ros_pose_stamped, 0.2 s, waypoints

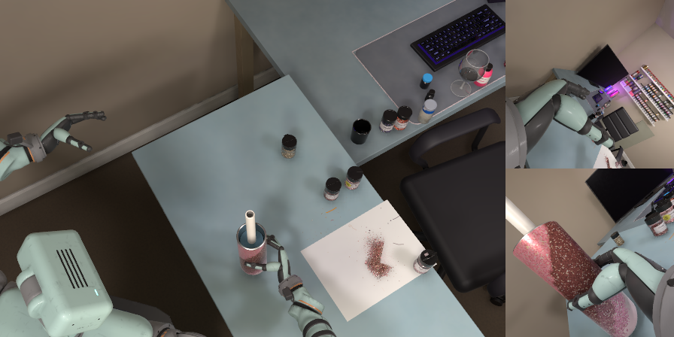R 388 -289 127, 12 99 -3, 99 -12 -2, 69, tips 13 -2 105, 17 80 107, 3 78 106. L 456 91 465, 14 -99 -2, -97 -14 22, 81, tips 13 10 103, 18 -89 104, 3 -89 105. Camera -61 -415 1552, 43 12 -90, 25 -97 -1
right_pose: {position: {x: 0.3880, y: -0.2894, z: 0.1271}, orientation: {x: -0.541, y: -0.470, z: -0.517, w: 0.468}}
right_gripper: {position: 0.0685}
right_thumb: {thumb_x: 0.0132, thumb_y: -0.0020, thumb_z: 0.1050}
right_index: {index_x: 0.0172, index_y: 0.0804, index_z: 0.1068}
right_middle: {middle_x: 0.0031, middle_y: 0.0779, middle_z: 0.1056}
left_pose: {position: {x: 0.4555, y: 0.0910, z: 0.4650}, orientation: {x: 0.587, y: -0.406, z: 0.474, w: 0.516}}
left_gripper: {position: 0.0806}
left_thumb: {thumb_x: 0.0127, thumb_y: 0.0103, thumb_z: 0.1033}
left_index: {index_x: 0.0178, index_y: -0.0890, index_z: 0.1043}
left_middle: {middle_x: 0.0034, middle_y: -0.0895, middle_z: 0.1053}

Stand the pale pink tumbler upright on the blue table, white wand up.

right_pose: {position: {x: 0.3886, y: -0.2900, z: 0.1161}, orientation: {x: -0.543, y: -0.471, z: -0.514, w: 0.469}}
right_gripper: {position: 0.0535}
right_thumb: {thumb_x: 0.0167, thumb_y: 0.0307, thumb_z: 0.1038}
right_index: {index_x: 0.0174, index_y: 0.0709, index_z: 0.1079}
right_middle: {middle_x: 0.0035, middle_y: 0.0688, middle_z: 0.1043}
left_pose: {position: {x: 0.4556, y: 0.0907, z: 0.4652}, orientation: {x: 0.587, y: -0.406, z: 0.474, w: 0.516}}
